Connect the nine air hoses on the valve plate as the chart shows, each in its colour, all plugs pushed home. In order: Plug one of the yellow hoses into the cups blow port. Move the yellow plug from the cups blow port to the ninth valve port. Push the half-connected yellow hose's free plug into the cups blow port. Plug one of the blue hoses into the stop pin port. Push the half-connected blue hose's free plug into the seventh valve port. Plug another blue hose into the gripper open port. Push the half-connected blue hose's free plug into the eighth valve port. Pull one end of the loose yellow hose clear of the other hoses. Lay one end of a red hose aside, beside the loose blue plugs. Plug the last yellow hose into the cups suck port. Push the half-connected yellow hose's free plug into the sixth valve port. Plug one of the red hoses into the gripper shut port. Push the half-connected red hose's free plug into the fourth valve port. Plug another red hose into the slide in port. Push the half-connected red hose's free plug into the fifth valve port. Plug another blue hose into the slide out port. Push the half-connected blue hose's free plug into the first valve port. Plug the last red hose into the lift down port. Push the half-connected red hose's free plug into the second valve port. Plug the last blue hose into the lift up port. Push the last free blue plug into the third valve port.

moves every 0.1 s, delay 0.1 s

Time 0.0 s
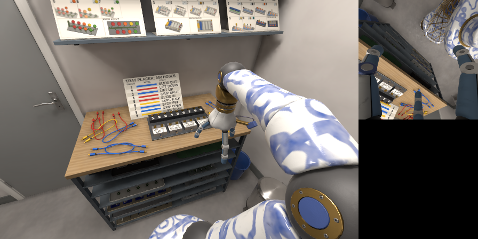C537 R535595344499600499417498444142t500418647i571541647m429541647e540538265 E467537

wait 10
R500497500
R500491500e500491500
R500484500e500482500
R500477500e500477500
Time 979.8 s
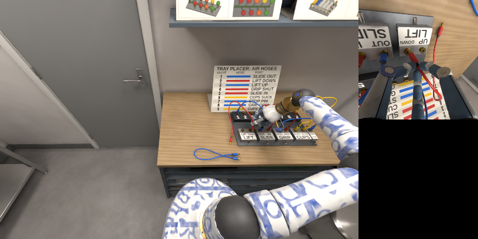C550 R602653374462590520418457536009t500485646i510505648m490504648e616589283 E500550

Rt500502501
Rt500506500
Rt500505501
Rt500506501
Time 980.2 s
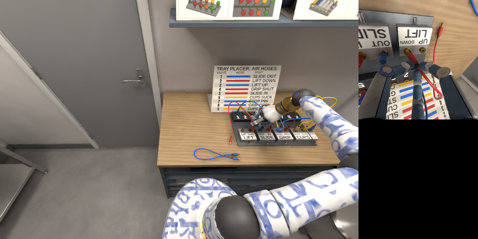C550 R602653374462590520418457536009t500485648i510505648m490504648e616589283 E500550

Rt500507500
Rt500509497
Rt500507496
Rt500499498
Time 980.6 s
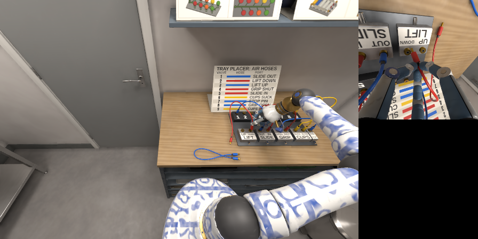C550 R602653374462590520418457536005t500492647i511506648m490504648e616589283 E500550

Rt500495499
Rt500495499
Rt500494500
Rt500492502
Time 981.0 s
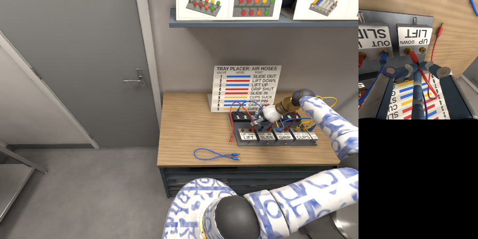C550 R602653374462590520418457536006t500490645i510504648m490504648e616589283 E500550

Rt500492504
Rt500495504m503501499
Rt500501503
Rt500505501
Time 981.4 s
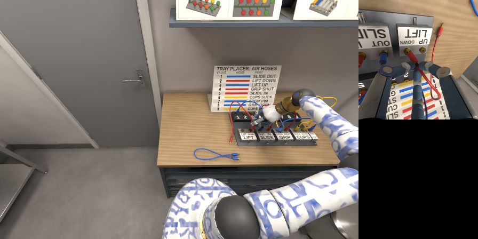C550 R602653374462590520418457536010t500483648i510504648m490504648e616589283 E500550

Rt500507500
Rt500510497
Rt500509495
Rt500503497
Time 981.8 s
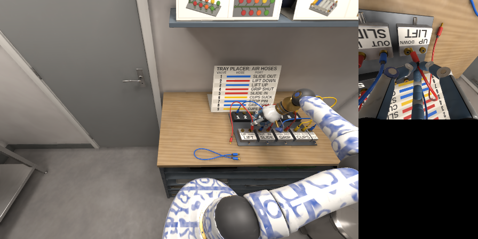C550 R602653374462590520418457536006t500490648i511506648m490504648e616589283 E500550

Rt500495499i495498497
Rt500495499
Rt500494500i496498498
Rt500492502
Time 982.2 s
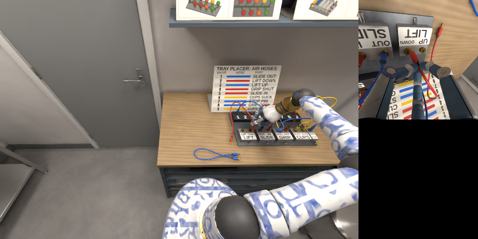C550 R602653374462590520418457536006t500490645i510505648m490504648e616589283 E500550

Rt500492504i497499499
hold
Rt500499503
Rt500505501
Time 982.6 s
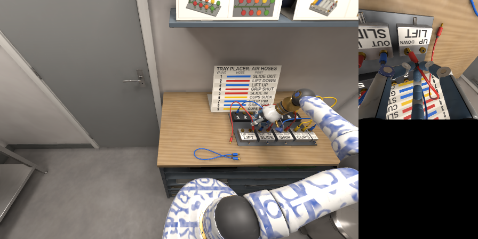C550 R602653374462590520418457536010t500482648i510504648m490504648e616589283 E500550

hold
Rt500509498
Rt500510496
Rt500507496
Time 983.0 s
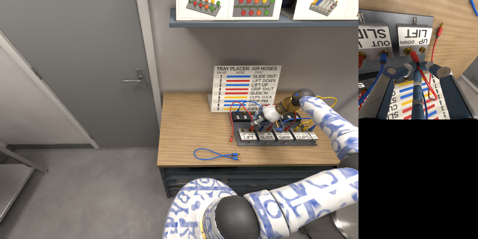C550 R602653374462590520418457536007t500489648i511505648m490504648e616589283 E500550

Rt500500498i493498497
Rt500495499i493497496
Rt500495499i491496495
Rt500493501i493497497
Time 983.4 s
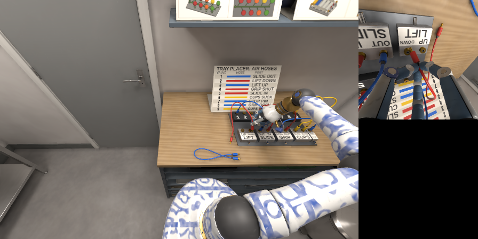C550 R602653374462590520418457536005t500491645i510505648m490504648e616589283 E500550

Rt500492502i496499498
Rt500492504i497500499
Rt500495504
Rt500500503
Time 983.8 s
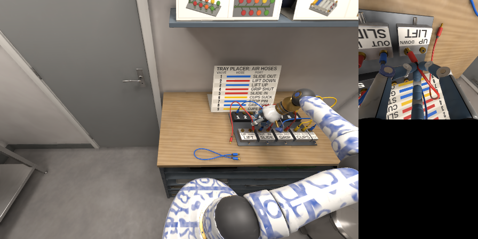C550 R602653374462590520418457536008t500485646i510504648m490503648e616589283 E500550

Rt500505501
Rt500507500
Rt500508498
Rt500508496
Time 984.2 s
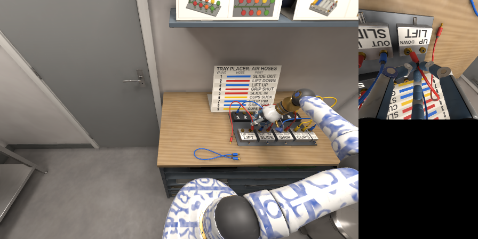C550 R602653374462590520418457536007t500488649i510505648m490504648e616589283 E500550

Rt500503497
Rt500496499i495498498
hold
Rt500494499i496498498
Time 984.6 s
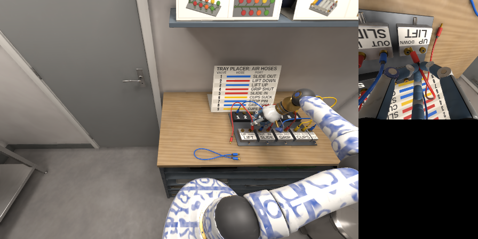C550 R602653374462590520418457536005t500491646i510505648m490504648e616589283 E500550

Rt500492501
Rt500492503
Rt500493505i497500499
Rt500499503
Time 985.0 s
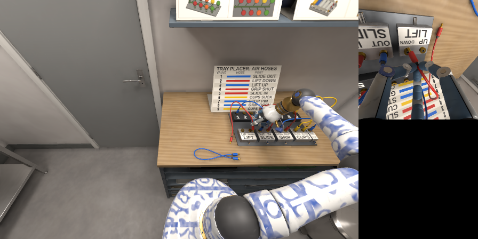C550 R602653374462590520418457536009t500484646i510504648m490504648e616589283 E500550

Rt500505501
Rt500507500
Rt500509499
Rt500510496
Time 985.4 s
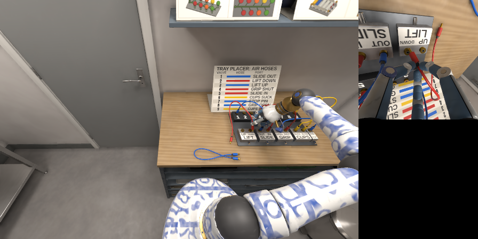C550 R602653374462590520418457536008t500487649i510505648m490504648e616589283 E500550

Rt500506496
Rt500498499i495497498
Rt500495499
Ri495498498
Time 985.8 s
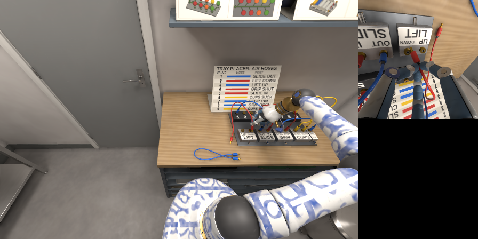C550 R602653374462590520418457536005t500492646i510505648m490504648e616589283 E500550

Rt500494499i496499498
Rt500492502i497499499
Rt500492504
Rt500495504i497500499
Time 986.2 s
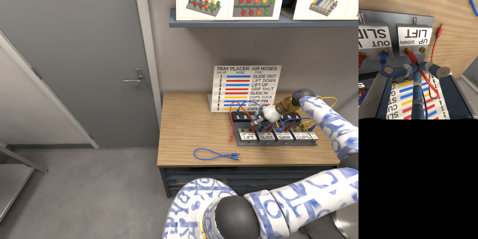C550 R602653374462590520418457536008t500486645i510504648m490504648e616589283 E500550

Rt500503502
Rt500505501
Rt500506500
Rt500509498
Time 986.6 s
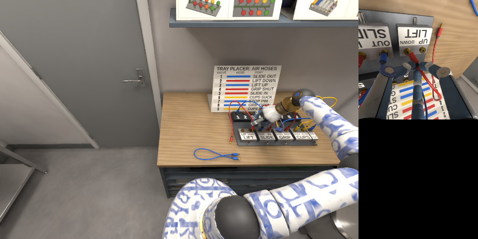C550 R602653374462590520418457536008t500486649i510505648m490504648e616589283 E500550

Rt500509495
Rt500505496
Rt500497499
Rt500495499
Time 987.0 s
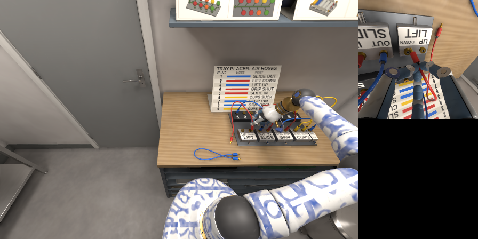C550 R602653374462590520418457536004t500493645i510506648m490505648e616589283 E500550

Rt500493500
Rt500492501
Rt500491504
Rt500494504
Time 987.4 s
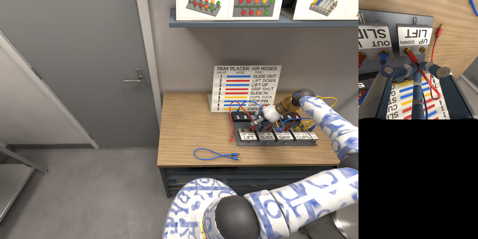C550 R602653374462590520418457536008t500486645i510505648m490504648e616589283 E500550

Rt500504502
Rt500505502
Rt500506501
Rt500509498
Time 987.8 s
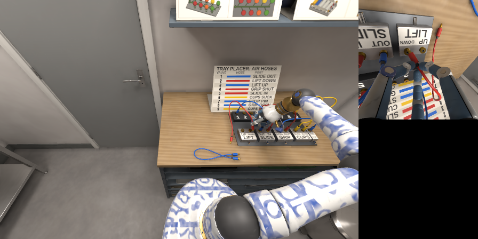C550 R602653374462590520418457536008t500486649i510505648m490504648e616589283 E500550

Rt500509495
Rt500502497
Rt500495500i496498498
Rt500495499
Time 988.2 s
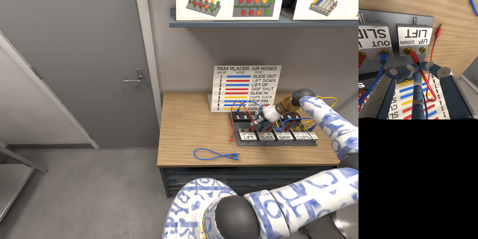C550 R602653374462590520418457536005t500492646i510506648m490505648e616589283 E500550

Rt500494499
Rt500503501i492497499m508498499
Rt500501502
Ri492497498m508497498
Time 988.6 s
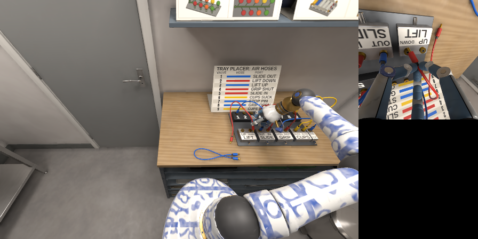C550 R602653374462590520418457536004t500490646i509504649m490503649e616589283 E500550

Rt500501500
Rt500505498i487494493m513495493
Rt500506497i486494492m514494492
hold
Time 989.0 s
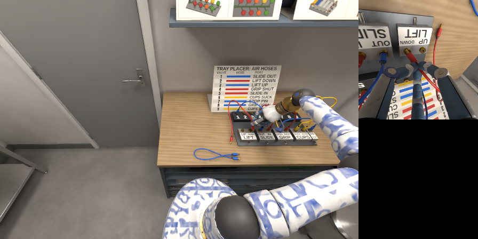C550 R602653374462590520418457536002t500491647i509503649m491502649e616589283 E500550

hold
hold
hold
hold
R501500500503500503500
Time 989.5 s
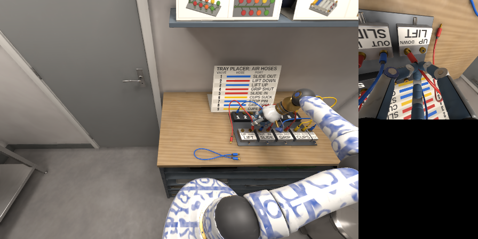C550 R602653374462590520418457536002t500492646i509502649m491502649e616589283 E500550

R502500499506500505500
R503499498508500507500
R503499498508500507500
R504499498508500507500
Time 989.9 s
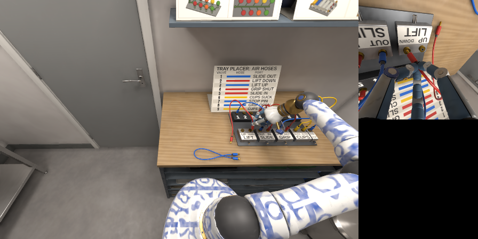C550 R603652374455585528421448532001t500492646i509502649m491502649e618594277 E500550

R503499498508500507500
R503500498508500507500
R502500498507500506500
R501500499505500504500
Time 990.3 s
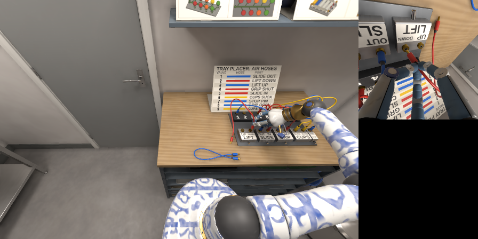C550 R604652373448577537426437526001t500492646i509502649m491502649e620600272 E500550

hold
hold
hold
hold
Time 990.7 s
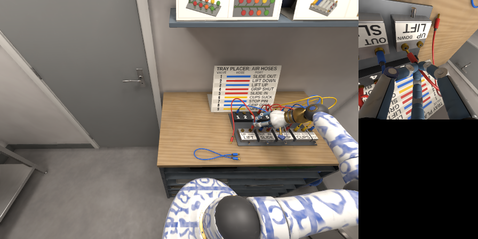C550 R604652373446574540428435524001t500492646i509502649m491502649e621601271 E500550

hold
R500502501
R500504501
R500505501
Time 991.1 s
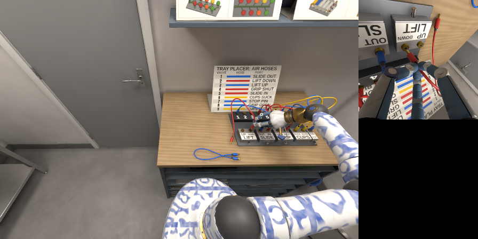C550 R604653374446574539428435524002t500492646i509502649m491502649e621601271 E500550

R500506500
hold
hold
hold
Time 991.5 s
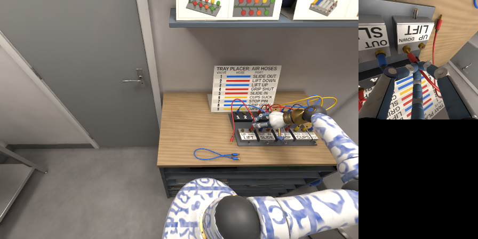C550 R604654374446574540428435524002t500492646i509502649m491502649e621602271 E500550

hold
hold
R499500501
R499500502
R499501502
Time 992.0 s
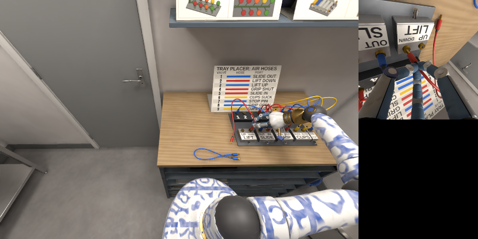C550 R604654374446574540428435524002t500492646i509502649m491502649e621602271 E500550

R498502502
R498502503
R498502503
R499503502
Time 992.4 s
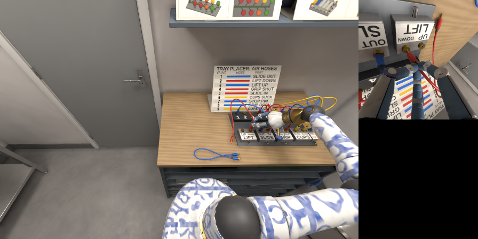C550 R603655375446574539428435524002t500492646i509502649m491502649e621602272 E500550

hold
R500500500
R500499500
hold
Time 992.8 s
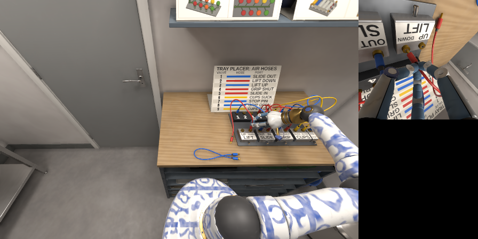C550 R603655375446574539428435524001t500492646i508503649m491503649e621602272 E500550

hold
hold
hold
hold
R500500499
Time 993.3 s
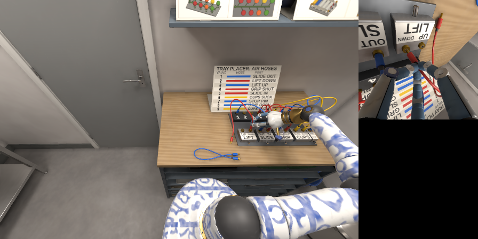C550 R603655375446574539428435524001t500492646i508503649m491502649e620602272 E500550

R501501498
R503502497
R504502496
R503502496
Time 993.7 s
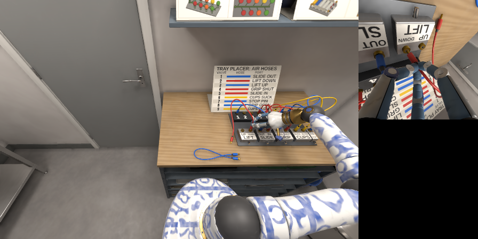C550 R604655374446574540428435524001t500492646i508503649m491502649e621603271 E500550

R502502497m514495493
R501504498t500505498i485494492m515494492
R501505500t500506497i484493491m516493491
R500506500t500505498i485493492m515494492
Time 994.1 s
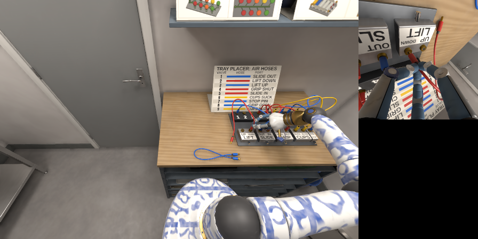C550 R605656373446574540428435524001t500493646i508503649m491503649e621603270 E500550

R500505500
Rt500503498i487494493m513495493
R500504500
R500499501
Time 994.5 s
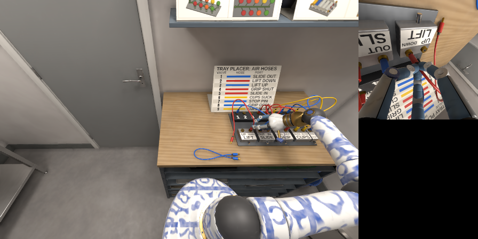C550 R605657373446574540428435524000t500494645i508503649m491503649e621604270 E500550

hold
Rt500503499m514494493
Ri485493492m515494492
Rt500505498i484493491m516493491
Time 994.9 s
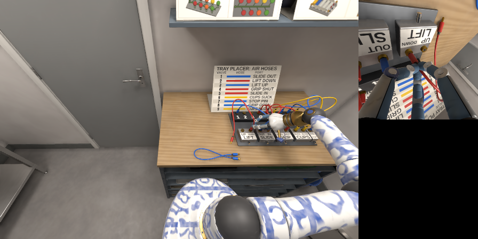C550 R605657373446574540428435524000t500494645i508503649m491502649e621603270 E500550

Rt500506497i483492490m517493490
Ri482492489m518492489
R500502500t500503498i486494492m515494492
R500504500t500502499i487495493m513495493
